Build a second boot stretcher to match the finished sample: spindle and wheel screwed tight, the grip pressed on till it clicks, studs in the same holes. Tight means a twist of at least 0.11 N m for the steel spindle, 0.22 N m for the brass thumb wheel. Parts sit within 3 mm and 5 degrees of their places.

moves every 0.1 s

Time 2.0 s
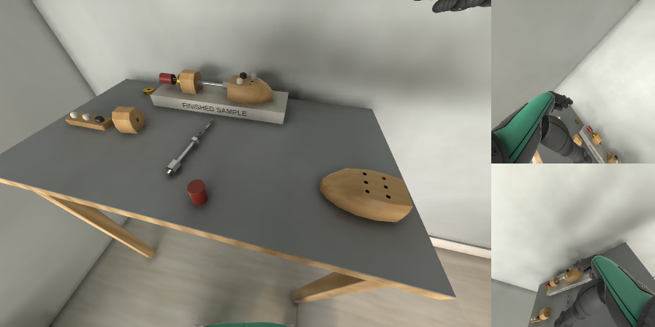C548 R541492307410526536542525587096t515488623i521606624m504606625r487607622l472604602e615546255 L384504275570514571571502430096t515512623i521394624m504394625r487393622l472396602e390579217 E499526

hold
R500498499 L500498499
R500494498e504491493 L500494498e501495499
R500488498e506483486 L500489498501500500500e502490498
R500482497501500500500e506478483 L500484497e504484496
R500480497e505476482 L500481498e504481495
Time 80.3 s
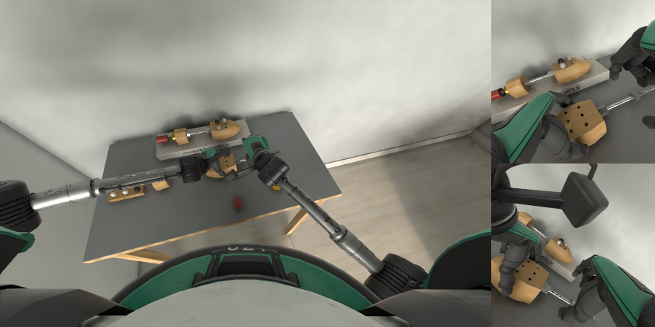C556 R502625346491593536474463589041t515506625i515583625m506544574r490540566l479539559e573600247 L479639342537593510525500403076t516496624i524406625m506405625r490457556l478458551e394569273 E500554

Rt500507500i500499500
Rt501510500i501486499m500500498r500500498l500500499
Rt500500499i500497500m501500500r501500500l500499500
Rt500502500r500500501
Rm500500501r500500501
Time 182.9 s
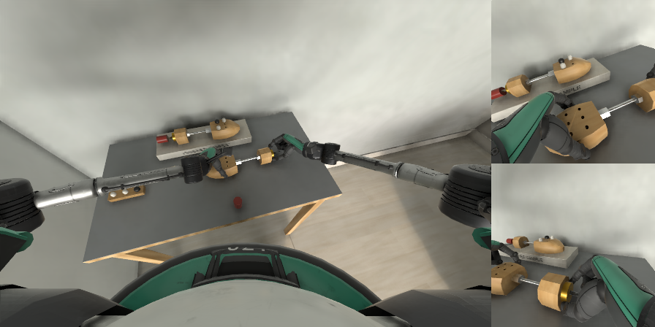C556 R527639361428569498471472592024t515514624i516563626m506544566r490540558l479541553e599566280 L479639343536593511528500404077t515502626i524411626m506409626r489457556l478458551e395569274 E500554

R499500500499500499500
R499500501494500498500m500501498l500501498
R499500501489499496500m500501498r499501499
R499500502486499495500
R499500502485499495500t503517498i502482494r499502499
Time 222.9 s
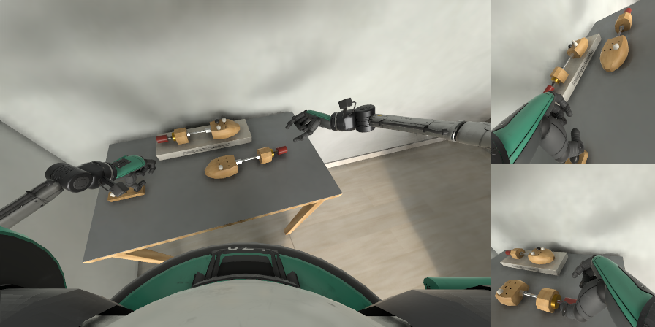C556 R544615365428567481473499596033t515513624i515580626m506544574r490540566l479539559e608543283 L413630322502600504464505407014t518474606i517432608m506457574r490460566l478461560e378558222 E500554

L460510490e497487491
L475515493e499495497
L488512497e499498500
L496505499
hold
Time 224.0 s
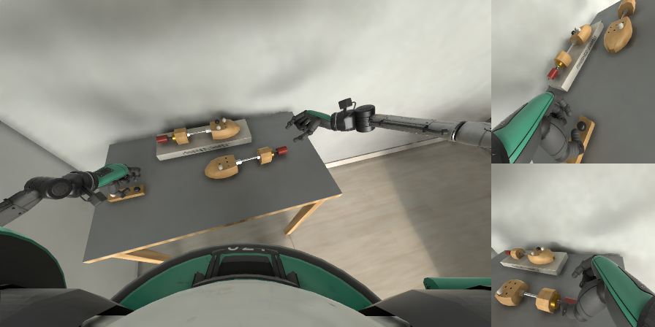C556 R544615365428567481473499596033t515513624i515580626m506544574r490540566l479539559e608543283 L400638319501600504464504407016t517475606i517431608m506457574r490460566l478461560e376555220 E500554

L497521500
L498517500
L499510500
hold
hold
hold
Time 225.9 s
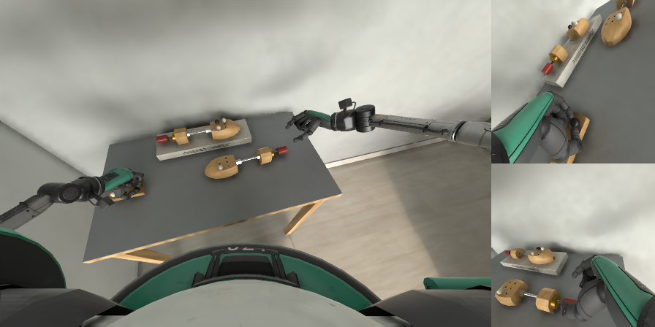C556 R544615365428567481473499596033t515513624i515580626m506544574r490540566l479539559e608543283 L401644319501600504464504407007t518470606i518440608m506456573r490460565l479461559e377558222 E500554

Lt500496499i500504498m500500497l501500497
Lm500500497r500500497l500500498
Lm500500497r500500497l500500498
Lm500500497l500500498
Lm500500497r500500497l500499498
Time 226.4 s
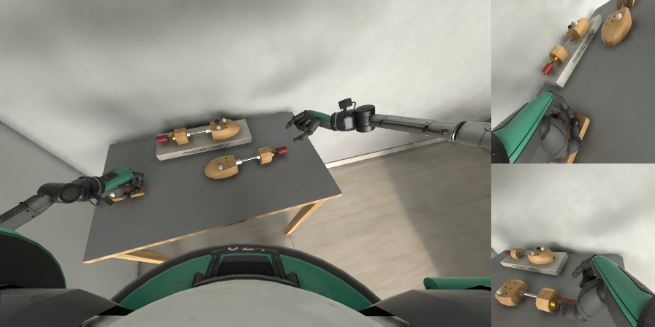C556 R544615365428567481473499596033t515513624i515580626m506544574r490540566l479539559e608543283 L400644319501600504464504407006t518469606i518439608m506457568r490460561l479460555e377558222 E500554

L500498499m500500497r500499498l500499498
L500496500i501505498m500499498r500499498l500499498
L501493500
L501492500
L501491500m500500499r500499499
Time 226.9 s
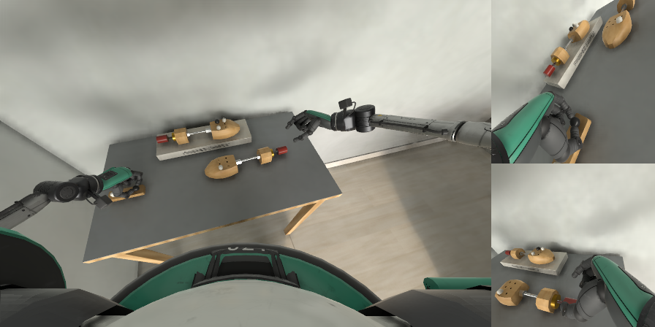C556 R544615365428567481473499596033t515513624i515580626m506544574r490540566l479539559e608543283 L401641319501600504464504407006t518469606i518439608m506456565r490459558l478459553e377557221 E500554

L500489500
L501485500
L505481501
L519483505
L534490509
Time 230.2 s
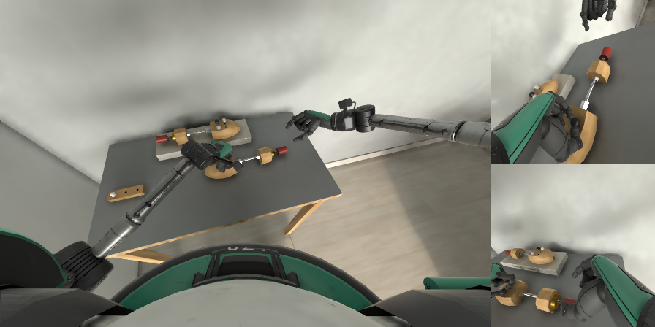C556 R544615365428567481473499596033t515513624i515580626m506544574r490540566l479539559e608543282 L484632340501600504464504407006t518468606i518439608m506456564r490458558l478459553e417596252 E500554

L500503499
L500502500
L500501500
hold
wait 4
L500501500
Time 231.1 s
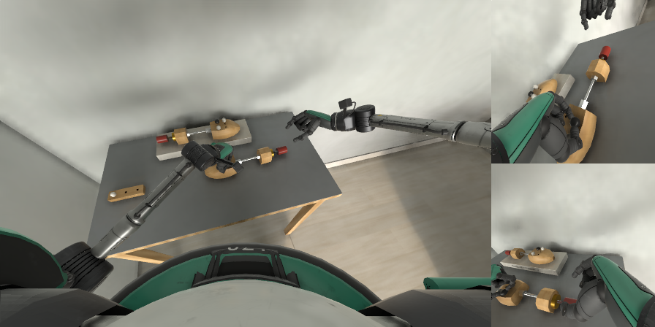C556 R544615365428567481473499596033t515513624i515580626m506544574r490540566l479539559e608543283 L484633340501600504464504407006t518468606i518439608m506456564r490458558l478459553e417596252 E500554

L500503500
L500505500
L500505500
hold
hold
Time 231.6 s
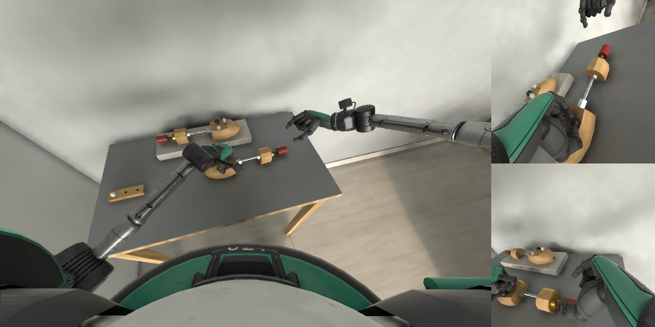C556 R544615365428567481473499596033t515513624i515580626m506544574r490540566l479539559e608543283 L484634340501600504464504407006t518468606i518439608m506456564r490458558l478459553e418596252 E500554

hold
Lt500499499i501503499
L500500500t500500501i500501500
Lt500501500i500499500
Lt500502500i500498500
L500499500t500503500i500498500
L500498500t500503500i500497500
L500495500t499506500i499494499m500501504r500500502l500500502
L500491500t499504500m500500506l500500503
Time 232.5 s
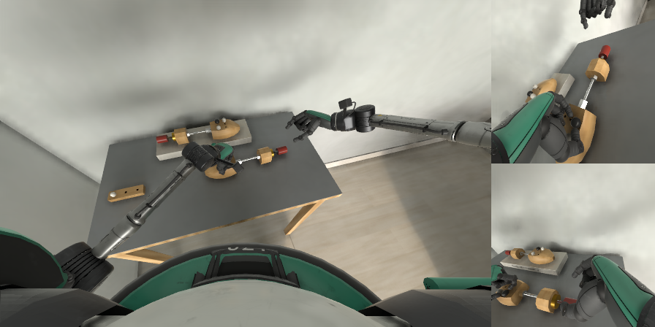C556 R544615365428567481473499596033t515513624i515580626m506544574r490540566l479539559e608543282 L484633340501600504464504407014t517474606i518433608m506457567r490458559l478459554e418596252 E500554

L500482500m500501507r500501506l500501503
L497477499m500500505l500500503
L481482496m500500504r500501505
L463492491r500500502l500500502
L449499486r500500502
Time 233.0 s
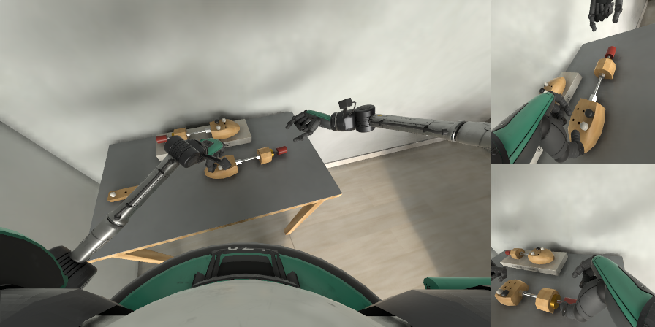C556 R544615365428567481473499596033t515513624i515580626m506544574r490540566l479539559e608543282 L473626338501600504464504407017t517475606i517431607m506457574r490459565l478460558e411594250 E500554

L442502484l501501502
L439503484l501501502
L439503484l501501501
L439502485
L438502485500500500500
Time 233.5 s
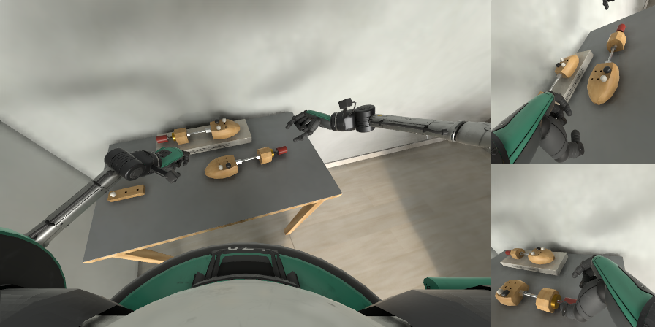C556 R544615365428567481473499596033t515513624i515580626m506544574r490540566l479539559e608543283 L442628330501600504465504407017t517475606i517431607m506457574r490459566l479461559e389579234 E500554

L438502484e468455474
L439502484e474454477
L440502485500501500500e480457481
L440502485e486463482
L440503485e493474481
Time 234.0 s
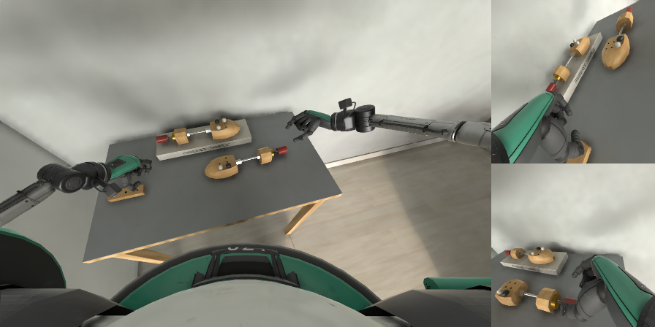C556 R544615365428567481473499596033t515513624i515580626m506544574r490540566l479539559e608543283 L409630321502600505464505407017t517475606i517431607m506457574r490459566l479461559e377556222 E500554

L439502485e500488480
L440501485e508505478
L445503485e510512482
L460509489
L475516493
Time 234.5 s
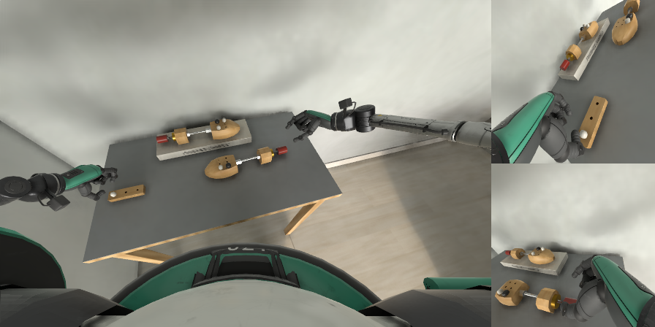C556 R544615365428567481473499596033t515513624i515580626m506544574r490540566l479539559e608543283 L383633315502600504464505407017t517475606i517431607m506457574r490459566l479461559e379557213 E500554

L488512497
hold
L500500500
hold
hold
L500500500
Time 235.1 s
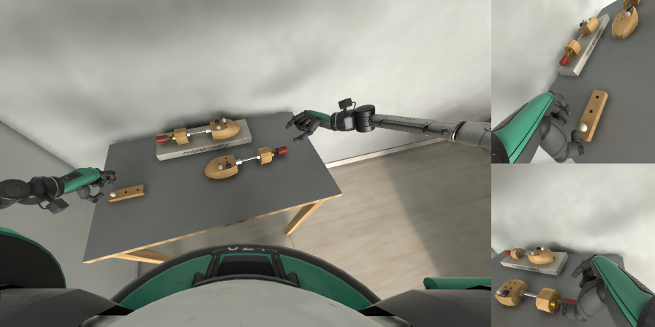C556 R544615365428567481473499596033t515513624i515580626m506544574r490540566l479539559e608543283 L381635314501600504464504407017t517475606i517431607m506457574r490459566l479461559e379558214 E500554

hold
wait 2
L499509499t500499500i500501500
L498519498t500496499i500503499m500500498r500500498l500500498
L498522498t500499500i500501500m499500500r500501500l500500501
L499517499t500497499i500503499m500500499r500500498l500500499
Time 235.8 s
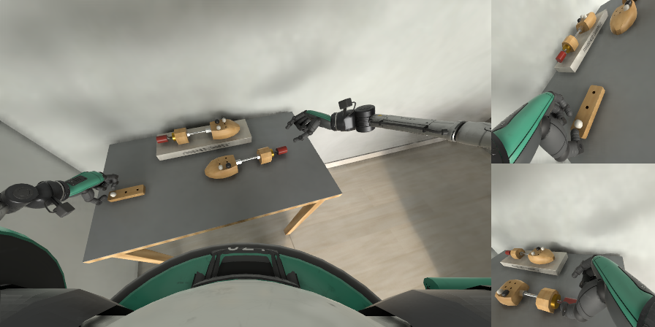C556 R544615365428567481473499596033t515513624i515580626m506544574r490540566l479539559e608543283 L381640314501600504464504407014t517473606i517432607m506456573r490460565l479461558e380560215 E500554

L500510500t500501501i500499501m500500501r500500501l500500501
hold
Li500499501m500500501
hold
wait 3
Lt501495500i501505500
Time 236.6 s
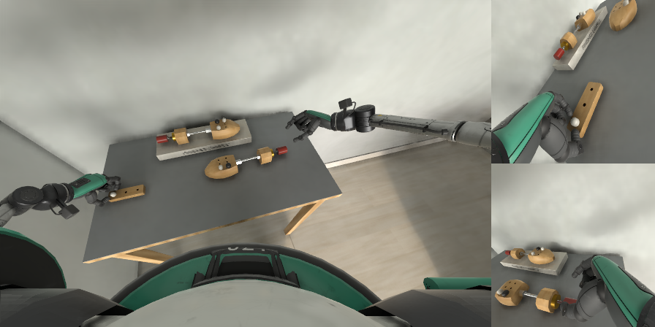C556 R544615365428567481473499596033t515513624i515580626m506544574r490540566l479539559e608543283 L381644314501600504464504407014t517474607i517432608m506457574r490460566l479461559e380562216 E500554

L501500500
Li500505500
Li500505500
Lt500499500i500505500
Lt500498500i501505500
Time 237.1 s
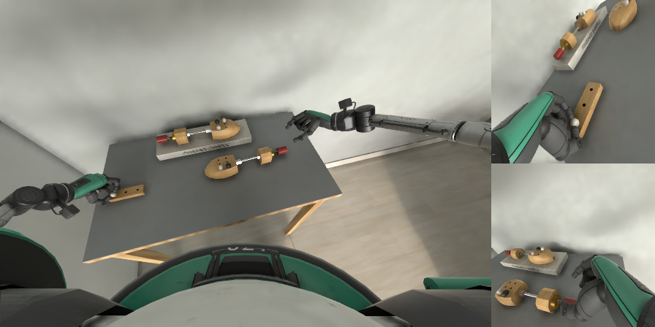C556 R544615365428567481473499596033t515513624i515580626m506544574r490540566l479539559e608543283 L381644314501600504464504407005t518469607i518440608m506457574r490460566l479461559e380562216 E500554

Lt500497500i501505500
Lt500500499i500502499
Lt500498498i500503498m500500497r500500497l500500498
Li500503497l501500497
Lt501495498i501504498m500500497r500500497
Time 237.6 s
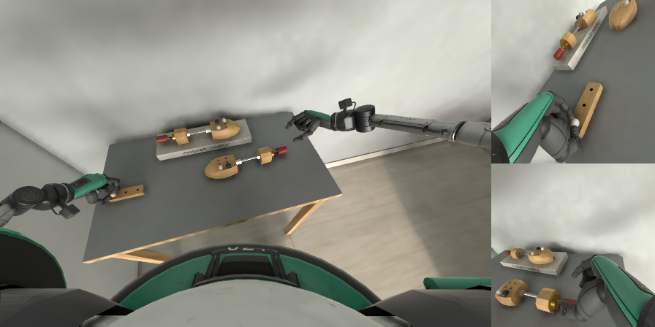C556 R544615365428567481473499596033t515513624i515580626m506544574r490540566l479539559e608543282 L381644314501600504464504407003t518468606i518441608m506457571r490460563l479461557e380562216 E500554

Lm500500497r500500497l501499497
Lt500497499m500500497r500500497
Lm500500497r500500497l500500498
L501499500m500500497r500500497l500500498
L501497500
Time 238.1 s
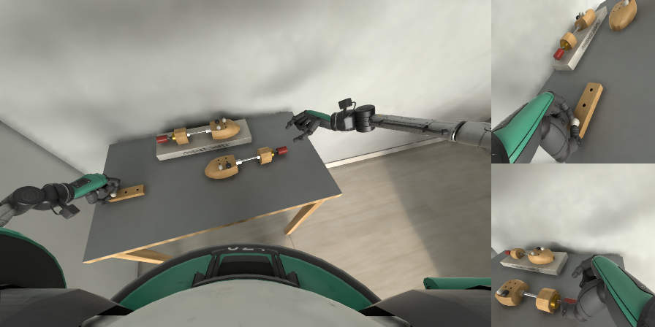C556 R544615365428567481473499596033t515513624i515580626m506544574r490540566l479539559e608543283 L381644314502600504464504407003t518467607i519441608m506456567r491460559l479460554e380562216 E500554

L500496500m500499498r499499498
L500494500m500499498l500499499
L500492500
L500491500
L500489500r500498499
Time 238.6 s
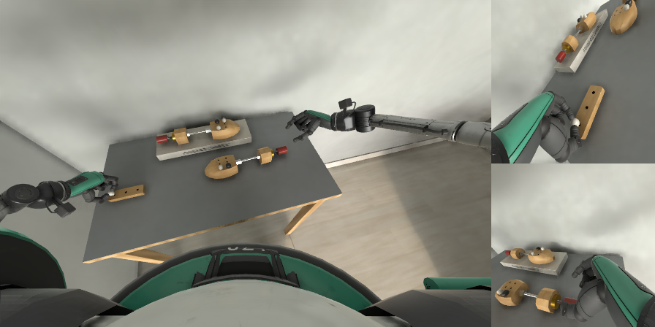C556 R544615365428567481473499596033t515513624i515580626m506544574r490540566l479539559e608543283 L381640314501600504464504407004t518467607i519441608m506455565r490459558l478459553e380560215 E500554

L501485500
L504481501500501500500e496490498
L517484506499502500500
L531490512499504500500
L544494516500505500500
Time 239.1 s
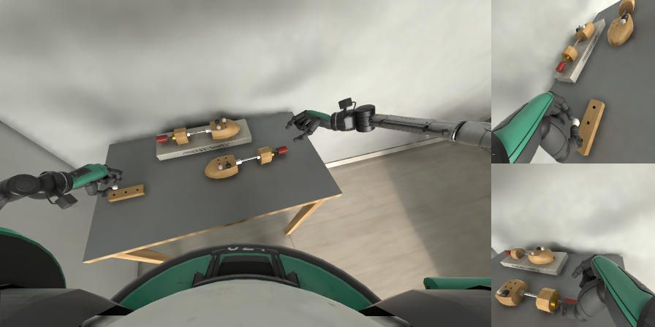C556 R544615365428567481473499596033t515513624i515580626m506544574r490540566l479539559e608543283 L388633316501600503462504408004t518467607i519441608m506455565r490457557l478459552e378556216 E500554

L551496518500507500500
L555496520500508500500
L555496520500508500500
L554496520500508499500e500509530
L554496519500509499500e509526525
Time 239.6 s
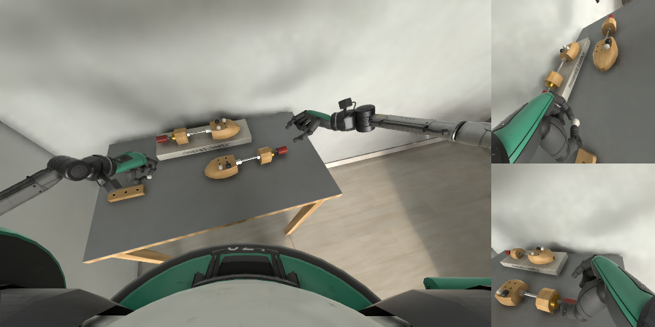C556 R544615365428567481473499596033t515513624i515580626m506544574r490540566l479539559e608543282 L418631327502600502448503415004t518467607i519441608m506455565r490457557l478459552e375555230 E500554

L556495520501509499500
L556496520501509500500
L556496521500510500500
L556495521500510499500
L557495521500509499500
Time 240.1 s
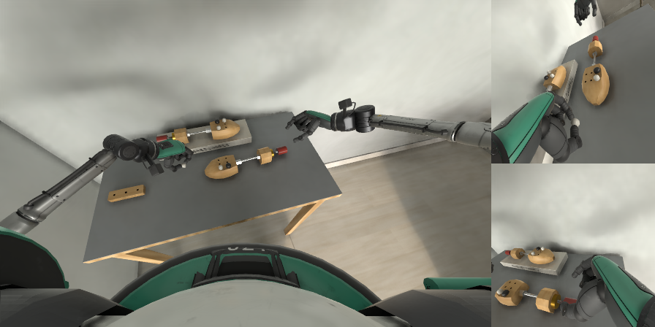C556 R544615365428567481473499596033t515513624i515580626m506544574r490540566l479539559e608543283 L445629337502600502435503424004t518467607i519441608m506455565r490457557l478459552e386574245 E500554

L556496520500508499500
L556495520501508500500
L554494519501508500500
L549495518500506499500
L542498515500504499500
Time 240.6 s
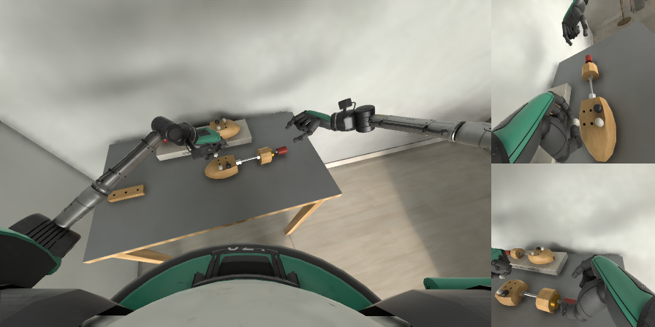C556 R544615365428567481473499596033t515513624i515580626m506544574r490540566l479539559e608543283 L476626348503600502424504435004t518467607i519441608m506455565r490457557l478459552e403585263 E500554

L528506510501503500500
L515512505501502500500
L505510501
hold
L499500500
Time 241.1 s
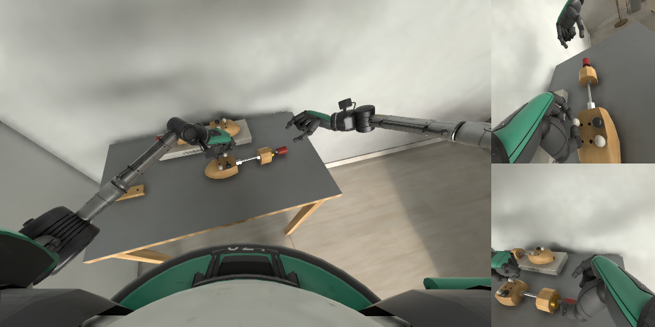C556 R544615365428567481473499596033t515513624i515580626m506544574r490540566l479539559e608543283 L482629350503600503423504437004t518467607i519441608m506455565r490457557l478459552e410587267 E500554

hold
hold
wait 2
L500503500
L500505500
L501505499
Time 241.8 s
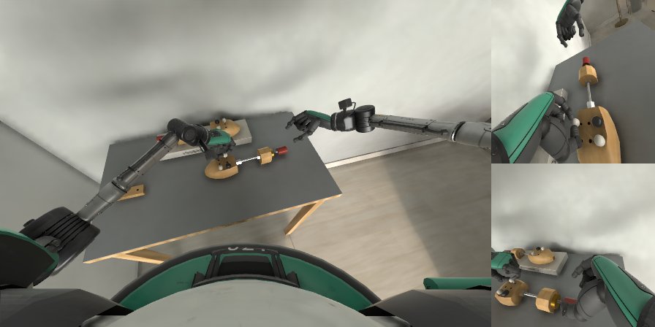C556 R544615365428567481473499596033t515513624i515580626m506544574r490540566l479539559e608543283 L482631350503600503423504437004t518467607i519441608m506455565r490457557l478459552e410587267 E500554

L501504499
L500504500
L500504500
L500503500
L500503499
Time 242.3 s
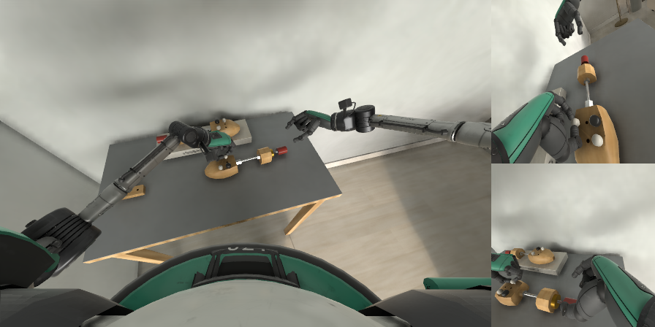C556 R544615365428567481473499596033t515513624i515580626m506544574r490540566l479539559e608543283 L482633350503600503423504437004t518467607i519442608m506455565r490457557l478459552e410587266 E500554

hold
L500501500
hold
hold
hold
Lt501497498
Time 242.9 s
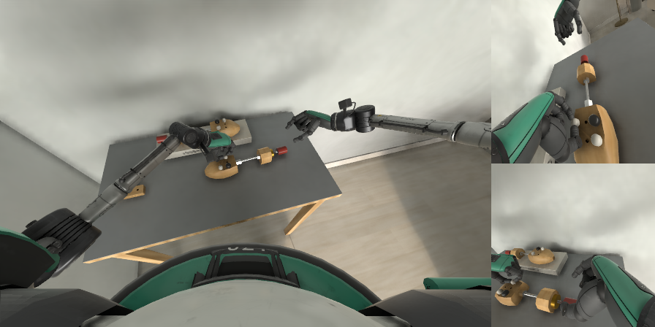C556 R544615365428567481473499596033t515513624i515580626m506544574r490540566l479539559e608543283 L482633350503600503423504437004t518467607i519441608m506455565r490457557l478459552e411587266 E500554

hold
hold
L500501500
L500504500
L500505500
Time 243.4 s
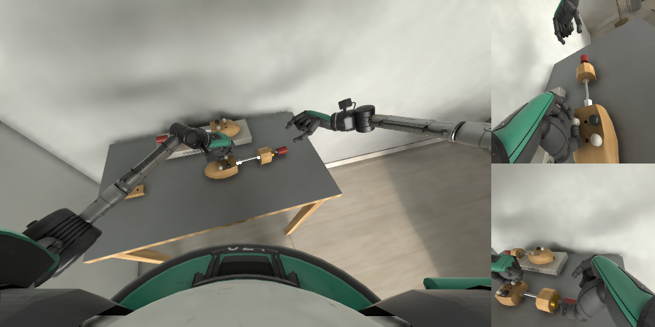C556 R544615365428567481473499596033t515513624i515580626m506544574r490540566l479539559e608543283 L482634350503600503423504437003t519467606i519441608m506455565r490457557l478459552e411587266 E500554

L500505500
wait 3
Lt500499499i500502499
L500500500t500500501i500501500
Lt500501500i500499500
Lt500502500i500498500
L500500500t500503501i500498500
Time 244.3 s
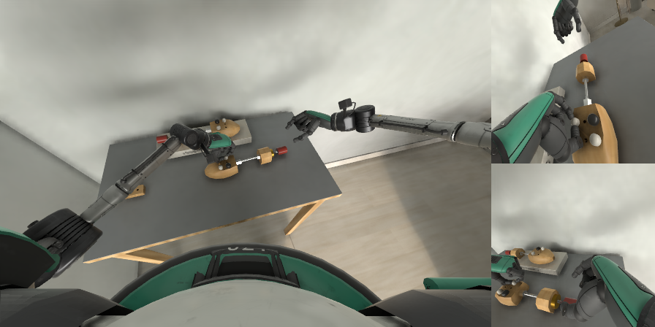C556 R544615365428567481473499596033t515513624i515580626m506544574r490540566l479539559e608543283 L482635350503600503423504437006t519468606i518439608m506455565r490457557l478459552e411588266 E500554

L500498500t500504501i500497500
L500495500t499507501i499493500m500501504r500500502l500501502
L500490500t499504500m500500506r500500504l501502503
L500483500501500500500t499501499m500500506r500500504l500501505
L499475498503500501500t499499499m500500505r500502506
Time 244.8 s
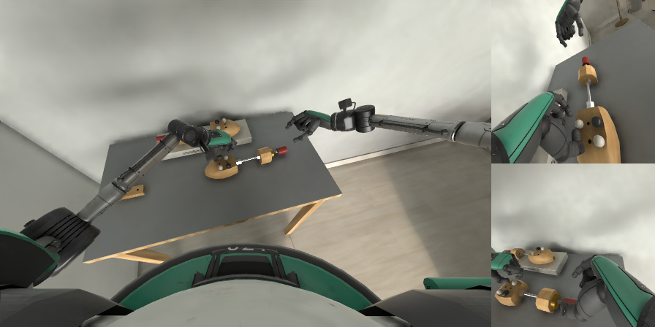C556 R544615365428567481473499596033t515513624i515580626m506544574r490540566l479539559e608543283 L482629350503600504423505437015t518474607i517432608m506456571r490458561l478461556e410587266 E500554

L494468488509500503500m500501504r500502504l500500503
L488465477514501505500r500502503
L484463469518501506500r500500502l501500501
L483462466520501506500l501500501
L485465469517501505500r500500501
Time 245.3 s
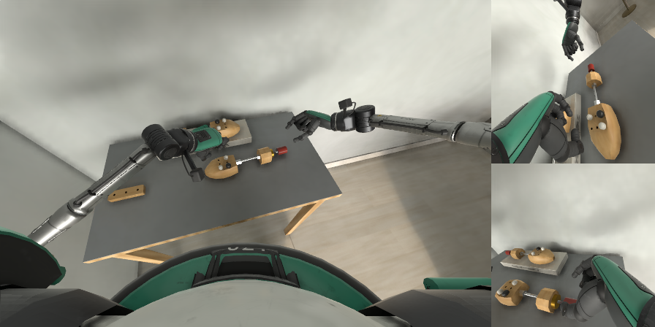C556 R544615365428567481473499596033t515513624i515580626m506544574r490540566l479539559e608543283 L474611338495595532422516440014t517474606i517432608m506457574r490459566l479461559e397583254 E500554

L488472476513501504500l500500501
L493484487
L497495496502500501500
hold
hold
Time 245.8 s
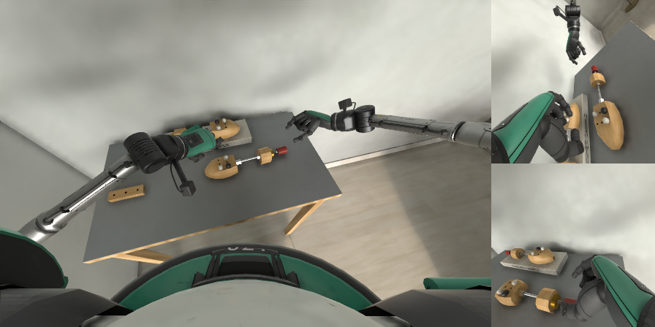C556 R544615365428567481473499596033t515513624i515580626m506544574r490540566l479539559e608543282 L471605333492591540421519441014t517474606i517432608m506457574r490460566l479461560e390579247 E500554

hold
hold
hold
hold
hold
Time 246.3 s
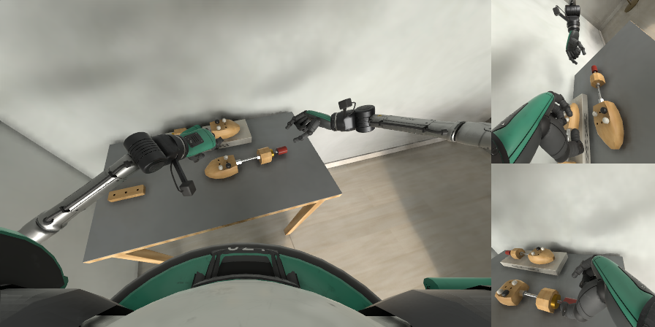C556 R544615365428567481473499596033t515513624i515580626m506544574r490540566l479539559e608543283 L471605334492591540421519441014t517474606i517432608m506457574r490460566l479461560e390579247 E500554

hold
hold
hold
hold
hold
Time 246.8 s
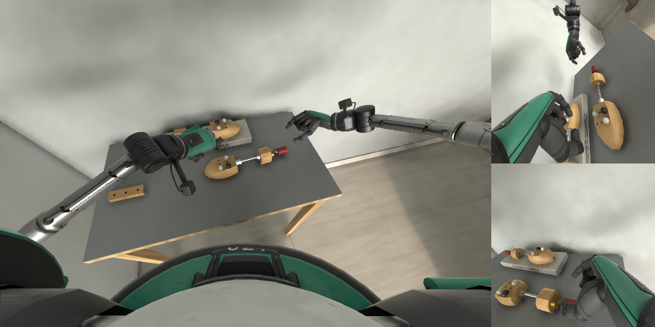C556 R544615365428567481473499596033t515513624i515580626m506544574r490540566l479539559e608543283 L471605334492591540421519441014t517474606i517432608m506457574r490460566l479461560e390579247 E500554

done
